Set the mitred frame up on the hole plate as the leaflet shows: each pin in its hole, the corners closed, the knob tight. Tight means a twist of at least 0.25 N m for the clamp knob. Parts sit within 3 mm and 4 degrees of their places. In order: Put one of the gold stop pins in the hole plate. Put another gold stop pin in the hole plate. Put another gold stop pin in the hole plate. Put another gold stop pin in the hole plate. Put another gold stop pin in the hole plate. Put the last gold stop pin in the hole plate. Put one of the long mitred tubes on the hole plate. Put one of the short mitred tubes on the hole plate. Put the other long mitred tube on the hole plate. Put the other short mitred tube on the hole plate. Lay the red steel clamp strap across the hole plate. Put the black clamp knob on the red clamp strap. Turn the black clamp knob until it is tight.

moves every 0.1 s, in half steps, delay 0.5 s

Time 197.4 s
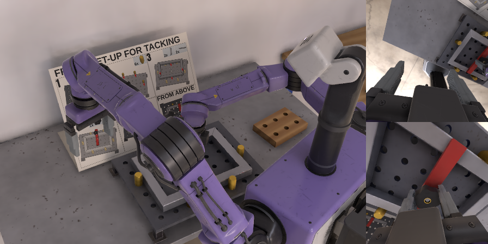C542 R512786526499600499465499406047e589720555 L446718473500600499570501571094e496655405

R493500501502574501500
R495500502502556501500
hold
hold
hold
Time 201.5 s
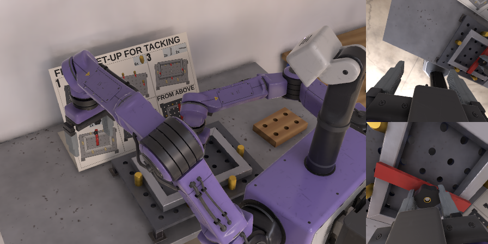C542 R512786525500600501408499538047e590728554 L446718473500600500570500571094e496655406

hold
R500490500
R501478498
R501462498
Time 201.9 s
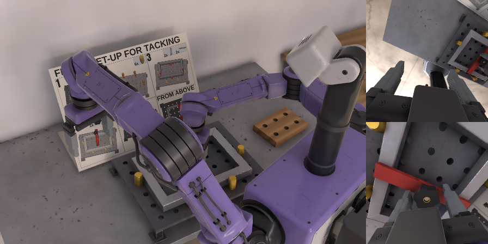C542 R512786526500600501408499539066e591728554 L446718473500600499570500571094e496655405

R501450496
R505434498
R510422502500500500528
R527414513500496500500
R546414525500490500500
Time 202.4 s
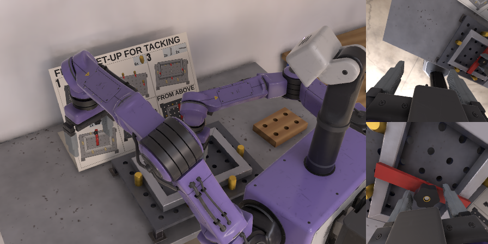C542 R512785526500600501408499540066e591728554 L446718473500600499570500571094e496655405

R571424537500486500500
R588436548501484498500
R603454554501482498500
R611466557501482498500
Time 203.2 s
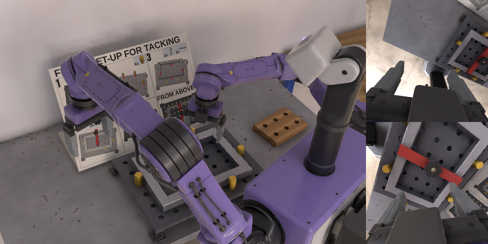C542 R522762531499600501406498534094e601716558 L446718473500600500570500571094e496655405

R611472556501484498500
R608476554501484498500
R596478550500486500500
R583480544498488499500
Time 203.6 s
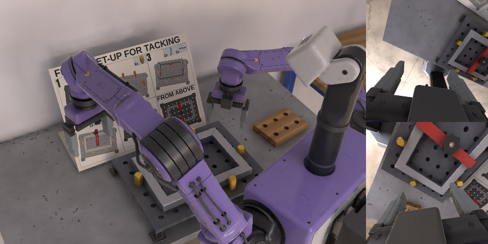C542 R540756540499600501403499524094e621712560 L446718473500600499570500571094e496655405

R569482538499490497500
R556486531501492498500
R543490522501492498500
R531492515
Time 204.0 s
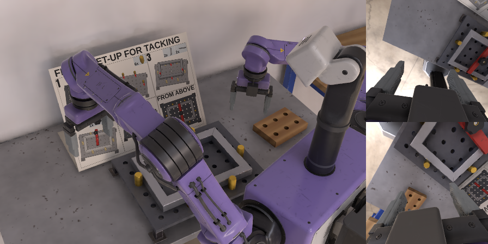C542 R558751549499600501401499515094e640712556 L446718473500600500570500571094e496655405

R519494507
hold
hold
hold
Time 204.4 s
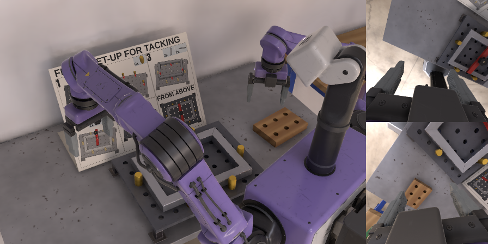C542 R571748556499600500400499509094e652713551 L446718473500600500570500571094e496655405

hold
hold
hold
hold
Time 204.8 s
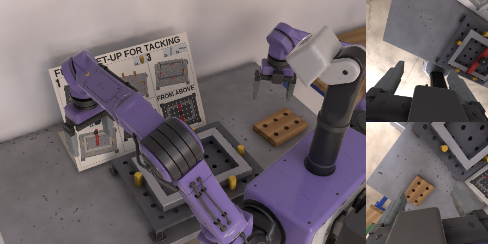C542 R575747558499600501400499506094e655713549 L446718473500600500570500571094e496655405

hold
hold
hold
hold
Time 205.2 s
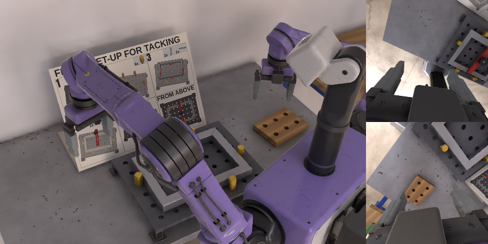C542 R575747558499600501400499507094e655713550 L446718473500600499570500571094e496655405

hold
hold
hold
hold
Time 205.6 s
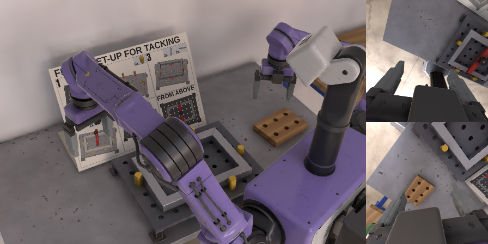C542 R575747558499600501400499507094e655713550 L446718473500600499570500571094e496655405

done
